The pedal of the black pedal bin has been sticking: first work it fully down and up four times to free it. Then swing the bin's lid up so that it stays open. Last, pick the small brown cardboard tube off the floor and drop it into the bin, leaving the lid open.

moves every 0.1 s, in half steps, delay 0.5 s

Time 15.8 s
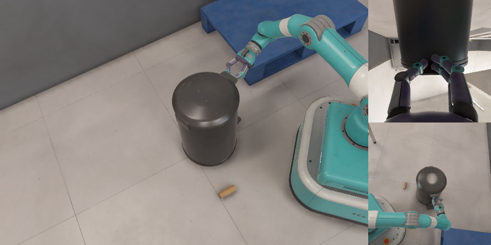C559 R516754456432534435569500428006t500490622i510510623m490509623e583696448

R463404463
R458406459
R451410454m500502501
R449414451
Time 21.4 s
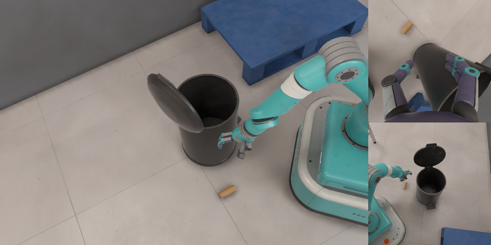C559 R512758381460592503410460521060t500462622i510537623m490537623e573653383

R493600478488550481500
R492606481488546484500
R495608484487540487500
R495594491492526493500
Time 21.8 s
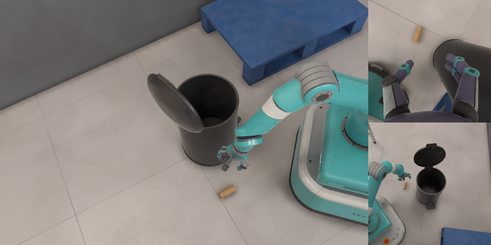C559 R511778374481598505423482561060t500462622i510537623m490537623e561667378

R495574497
R496554498
R497538500
R498520501
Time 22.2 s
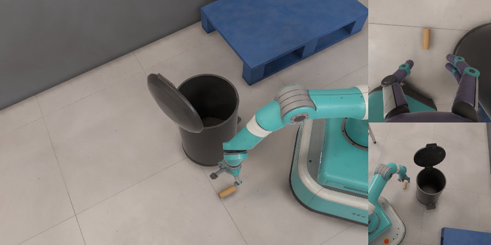C559 R510800370495600500448497585060t500462622i510537623m490537623e551687376

R498506501
hold
hold
R498530494498500504500
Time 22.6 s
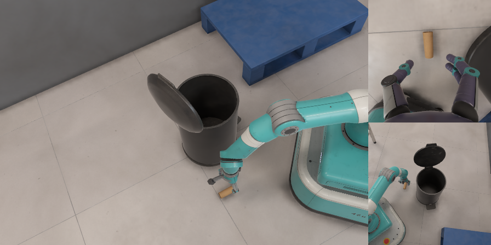C559 R510815369497600498455500589060t500462622i510537623m490537623e548703375

R497560490499500506500
R497570490499500506500
R498562491
R498548494
R499534498
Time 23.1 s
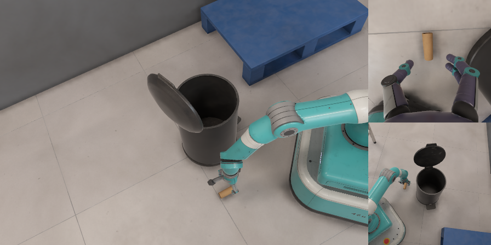C559 R509817369496600498454500589060t500462622i510537623m490537623e548705375

R498518501
hold
R499500498
hold
